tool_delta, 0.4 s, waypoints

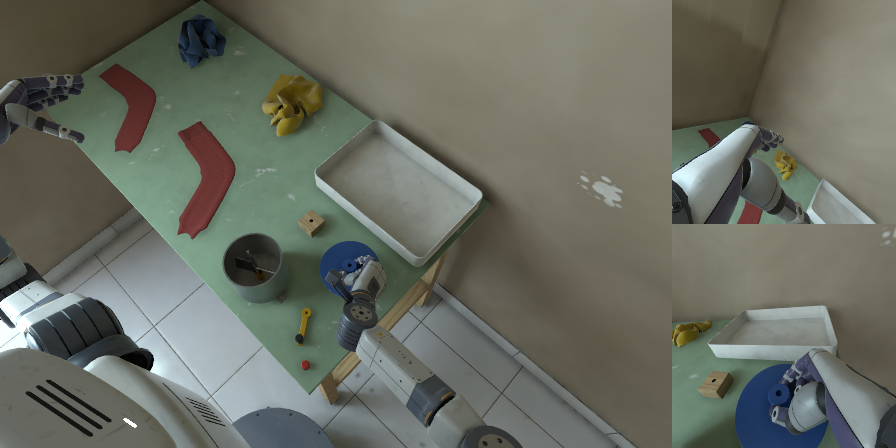R -9 990 414, -43 72 54, 78 0 62, 16, tips 15 25 124, 15 67 125, 7 44 66, -10 40 59, -21 40 53. L -466 560 532, 84 48 25, 23 10 -97, 96, tips 15 12 123, 21 -106 124, 4 -106 125, -13 -107 122, -28 -104 102. Camera 1064, -4 88 47, 100 5 0

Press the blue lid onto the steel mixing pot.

R584447480510500490485t502522494i503479493m500500497r500501499l500501498 L500500500
